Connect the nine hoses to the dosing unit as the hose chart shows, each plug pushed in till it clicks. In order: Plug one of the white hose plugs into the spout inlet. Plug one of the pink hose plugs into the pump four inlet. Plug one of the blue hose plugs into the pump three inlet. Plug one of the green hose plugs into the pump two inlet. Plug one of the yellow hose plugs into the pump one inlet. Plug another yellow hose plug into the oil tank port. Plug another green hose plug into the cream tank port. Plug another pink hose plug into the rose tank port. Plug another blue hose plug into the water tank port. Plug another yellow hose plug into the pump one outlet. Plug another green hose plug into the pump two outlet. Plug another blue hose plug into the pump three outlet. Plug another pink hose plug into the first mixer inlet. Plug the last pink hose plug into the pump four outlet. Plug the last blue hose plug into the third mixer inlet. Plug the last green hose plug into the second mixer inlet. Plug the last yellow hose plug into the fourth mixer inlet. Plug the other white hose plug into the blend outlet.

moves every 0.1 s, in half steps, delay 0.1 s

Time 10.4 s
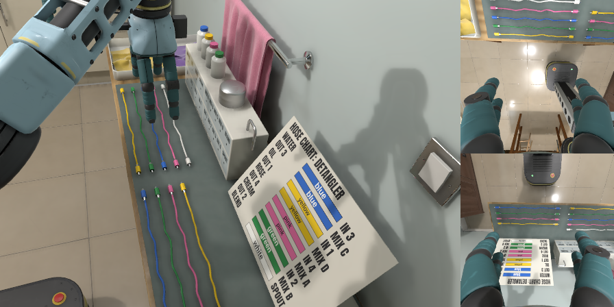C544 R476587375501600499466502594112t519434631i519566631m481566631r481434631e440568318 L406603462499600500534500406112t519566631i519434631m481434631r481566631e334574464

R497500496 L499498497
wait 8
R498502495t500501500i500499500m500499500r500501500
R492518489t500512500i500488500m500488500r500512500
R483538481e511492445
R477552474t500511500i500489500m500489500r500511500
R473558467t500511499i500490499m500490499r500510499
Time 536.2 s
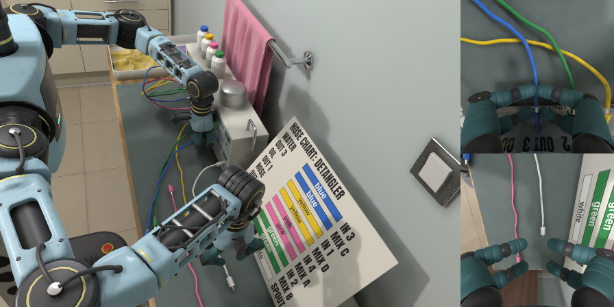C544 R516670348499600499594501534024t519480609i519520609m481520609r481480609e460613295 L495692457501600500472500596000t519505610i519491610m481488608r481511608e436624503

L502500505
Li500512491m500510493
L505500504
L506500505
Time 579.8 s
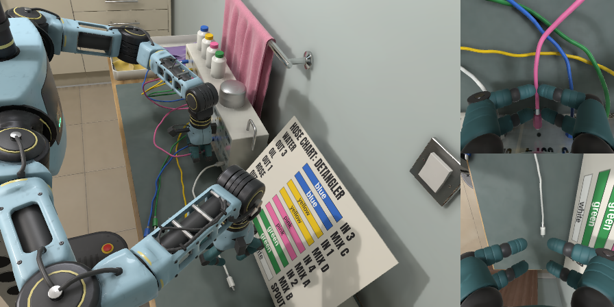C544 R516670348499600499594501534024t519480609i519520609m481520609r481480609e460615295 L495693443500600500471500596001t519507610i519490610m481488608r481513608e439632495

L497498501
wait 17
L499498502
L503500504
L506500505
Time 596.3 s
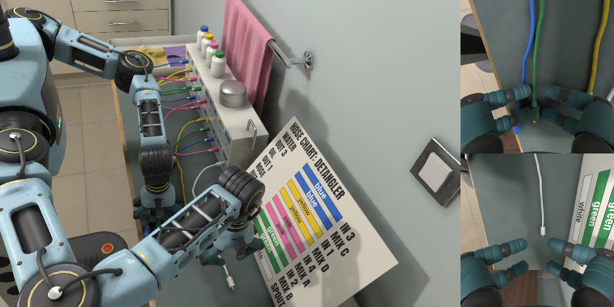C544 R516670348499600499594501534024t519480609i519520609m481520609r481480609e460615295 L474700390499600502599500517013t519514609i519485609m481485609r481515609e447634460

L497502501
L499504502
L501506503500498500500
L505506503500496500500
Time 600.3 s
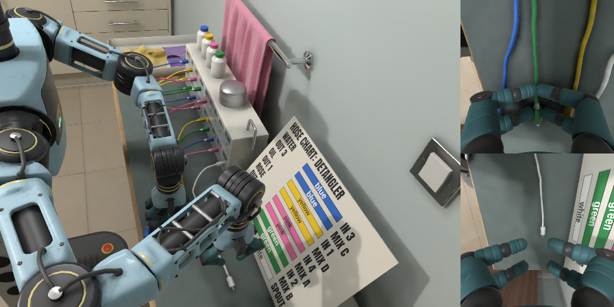C544 R516670348499600499594501534024t519480609i519520609m481520609r481480609e460615295 L480702391499600502597500526000t519505611i519492610m481488609r481513609e447634459

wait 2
Lt500500497i500502497m500502498r500498498
Lt500507498i500495498m500497499r500503499
Lt500511499i500490499m500494500r500506500
Lt500512500i500489500m500493500r500506500
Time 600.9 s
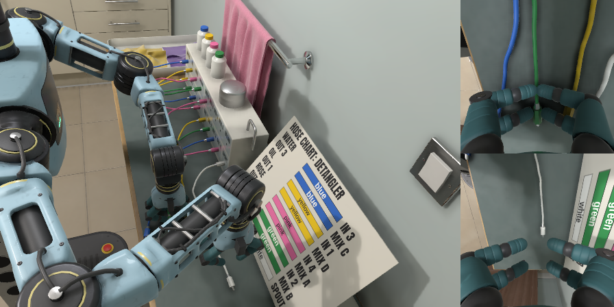C544 R516670348499600499594501534024t519480609i519520609m481520609r481480609e460615295 L480702392500600502597500526000t519507609i519492609m481487609r481514609e447634459

Lm500495500
hold
hold
hold
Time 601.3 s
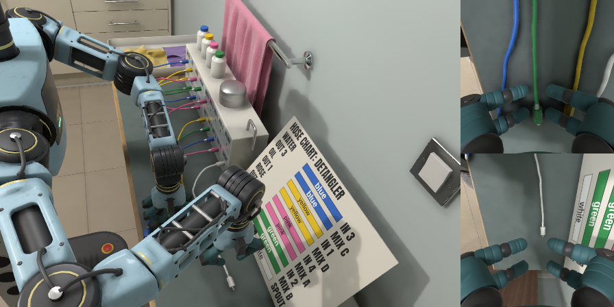C544 R516670348499600499594501534024t519480609i519520609m481520609r481480609e460615295 L480702392500600502597500526022t519519609i519481609m481481609r481519609e447634459

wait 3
L497482501
L495466497499500502500
L482456487499508502500
L468456474499518502500
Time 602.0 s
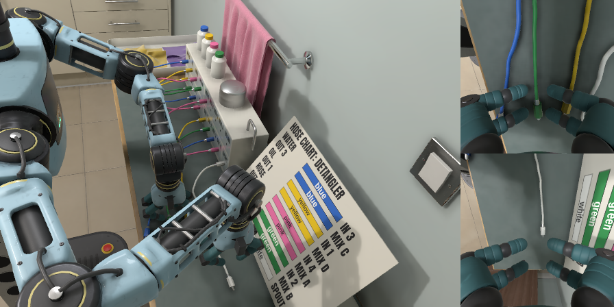C544 R516670348499600499594501534024t519480609i519520609m481520609r481480609e460615295 L480698391499600502597500526022t519519609i519481609m481480609r481519609e447633459

L451468463502528501500
L441482456502532501500
L445496463500530500500
L456504472500524500500
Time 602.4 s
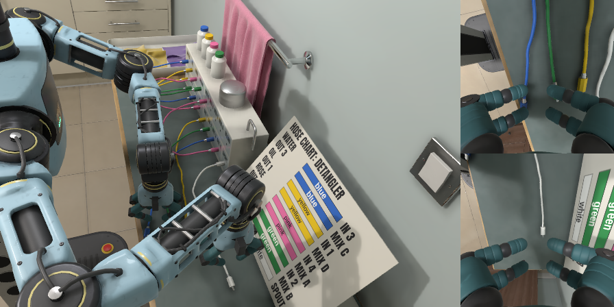C544 R516670348499600499594501534024t519480609i519520609m481520609r481480609e460615295 L472693385499600502599501510022t519519609i519481609m481480609r481519609e448631457

L471504486
L485502495
hold
hold
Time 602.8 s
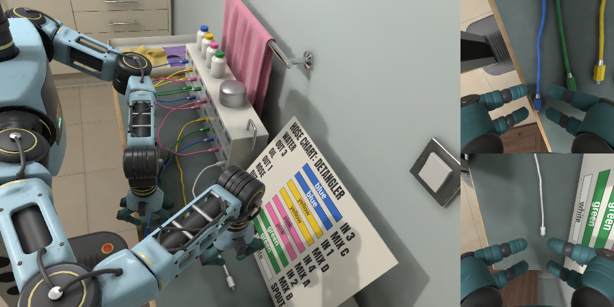C544 R516670348499600499594501534024t519480609i519520609m481520609r481480609e460615295 L467694382499600502600501502022t519519609i519481609m481480609r481519609e447632454

hold
L499502502t500499499i500502499m500502499r500498499
L499506502t500498499i500504498m500504498r500496498
L499510502t500499499i500502499m500501499r500499499
L498512504498500499500t500498499i500503499m500503499r500497499
L498514504t500500501i500501500m500500501r500500501
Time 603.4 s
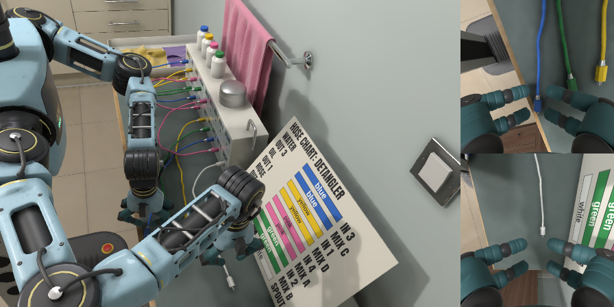C544 R516670348499600499594501534024t519480609i519520609m481520609r481480609e460615295 L468695382499600502600501502018t519518608i519483608m481483608r481517608e447632454

L498514504t500499500i500502500m500502500r500498500
L497514501t500500501i500499501m500499501r500501501
L497514501m500499501r500501501
L498512499i500498501
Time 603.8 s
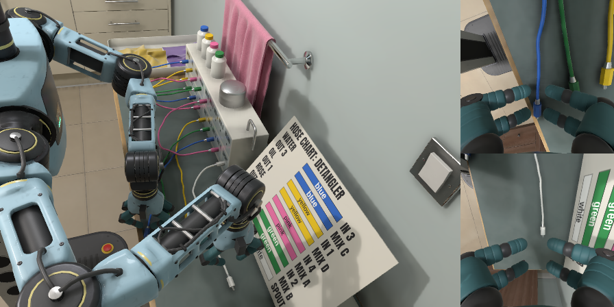C544 R516670348499600499594501534024t519480609i519520609m481520609r481480609e460615295 L468698382499600502600501502017t519517609i519484608m481483608r481516608e447633455

L500512500
L500512500
L499512502
L499510502
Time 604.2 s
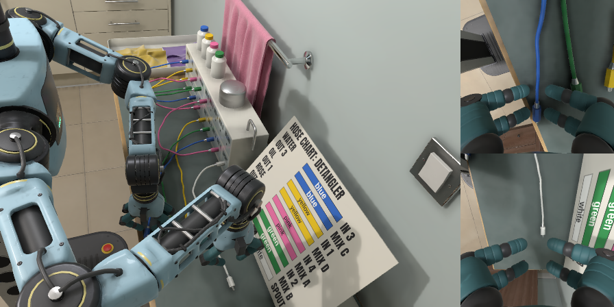C544 R516670348499600499594501534024t519480609i519520609m481520609r481480609e460615295 L468700382500600502600500502018t519517609i519483609m481483609r481517609e447634454

L496508503
hold
hold
hold
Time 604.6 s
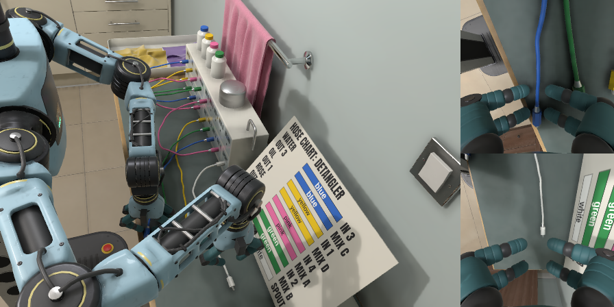C544 R516670348499600499594501534024t519480609i519520609m481520609r481480609e460615295 L468702382500600502600500502018t519517609i519483609m481483609r481517609e446635454

Lt500497500i500503500m500503500r500497500
Lt500495500i500505500m500505500r500495500
Lt500495500
Lt500495500i500505500m500505500r500495500
Lt500495500i500505500m500500501r500499500
Lt500495500i500505500m500499500r500501500
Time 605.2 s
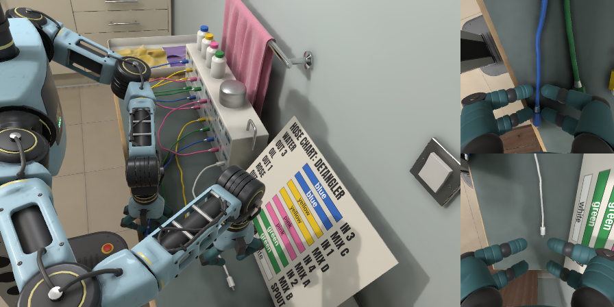C544 R516670348499600499594501534024t519480609i519520609m481520609r481480609e460615295 L468702382500600502600500502008t519512609i519487609m481487609r481513609e446635454

L499500502t500495500i500505500
Lt500495500i500505500m500500499
Lt500495500i500505500
Lt500494500i500506500
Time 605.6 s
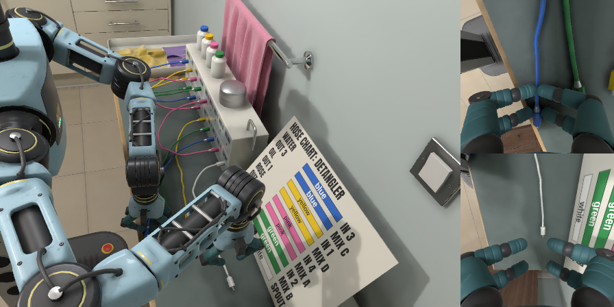C544 R516670348499600499594501534024t519480609i519520609m481520609r481480609e460615295 L468702382500600502600500502000t519507610i519492610m481486609r481514609e446635454

Lt500498497i500504497m500503498r500497498
Lt500496496i500506495m500506498r500494497
Li500507494r500494497
Lm500505498
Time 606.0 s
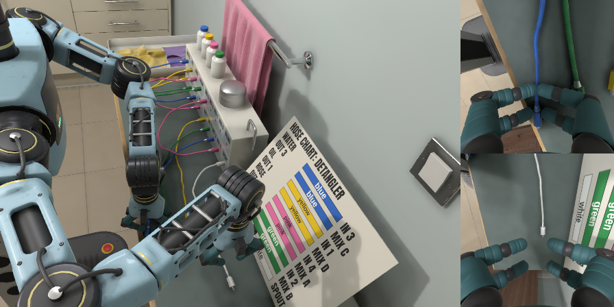C544 R516670348499600499594501534024t519480609i519520609m481520609r481480609e460615295 L468702382500600502600500502000t519506611i519492611m481487608r481513609e446635454

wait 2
Li500506496m500504498r500496498
L497500501i500505496m500503498
L497502501
Li500505497m500503499r500497499
hold
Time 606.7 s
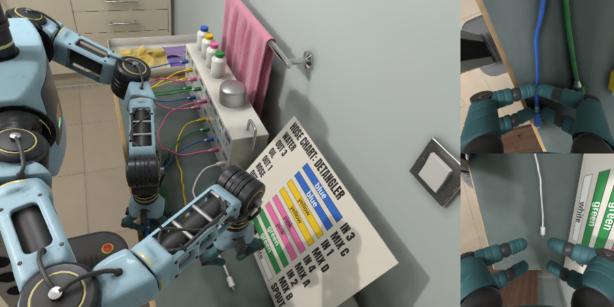C544 R516670348499600499594501534024t519480609i519520609m481520609r481480609e460615295 L468702382500600502600500502000t519506610i519492610m481488609r481513609e446635454

hold
Lt500496498
hold
Li500505497m500502499
hold
Lt500497497
L497502501
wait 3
Lt500495497i500506496m500504498r500495498
Li500507495r500495497
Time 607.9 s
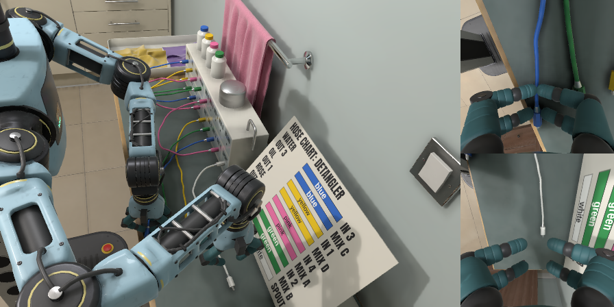C544 R516670348499600499594501534024t519480609i519520609m481520609r481480609e460615295 L468702382500600501600500502000t519506610i519492610m481488609r481512609e446635454

Lt500495496m500505497
hold
Lm500505498
hold
hold
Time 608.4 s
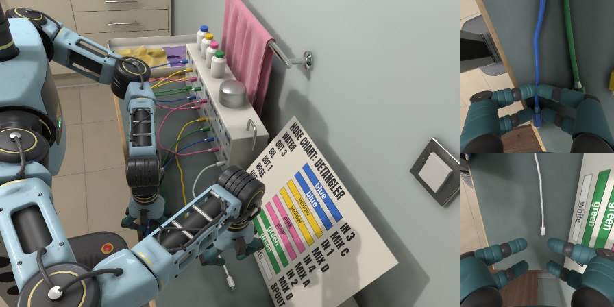C544 R516670348499600499594501534024t519480609i519520609m481520609r481480609e460615295 L468702382500600501600500502000t519506610i519492610m481488608r481512609e446635454

L497500501t500496497i500506496m500504498
Lt500500498i500502497m500502499r500498499
Lt500506498i500496498m500499500r500501500
Lt500509499i500493499m500497501r500503501
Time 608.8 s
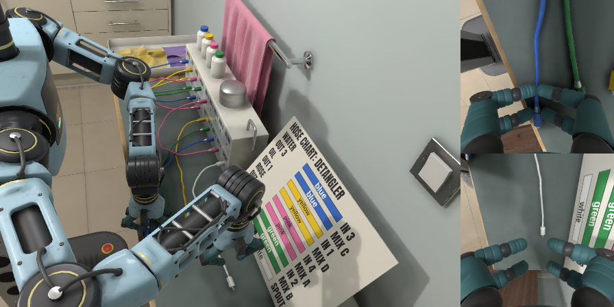C544 R516670348499600499594501534024t519480609i519520609m481520609r481480609e460615295 L468702382500600501600500502000t519507610i519492610m481488609r481513609e446635454

Lt500509500i500492500
Lt500505500i500495500m500497500r500502500
Lt500501500i500498500m500498500
hold
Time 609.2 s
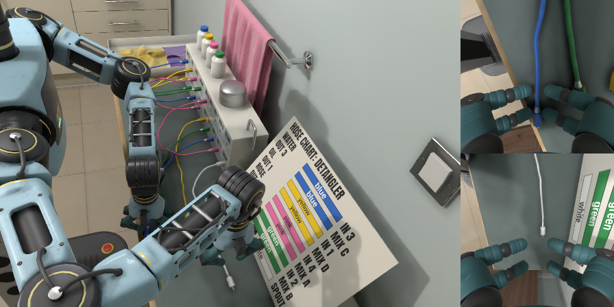C544 R516670348499600499594501534024t519480609i519520609m481520609r481480609e460615295 L468702382500600502600500502015t519516609i519485609m481485609r481515609e446635454

Lm500500501
L499498502503500499500m500501500
L501498503504500500500
L501500503
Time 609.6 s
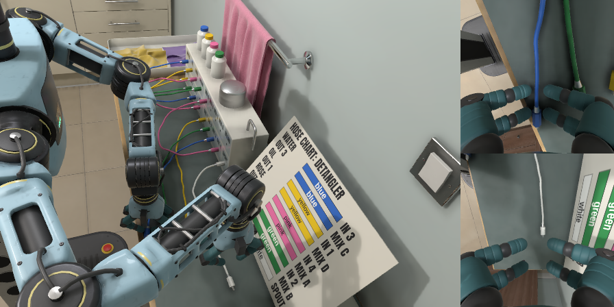C544 R516670348499600499594501534024t519480609i519520609m481520609r481480609e460615295 L468702382500600502600500502014t519515609i519485609m481484609r481516609e446635454

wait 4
L496502503
hold
Lr500500501
hold
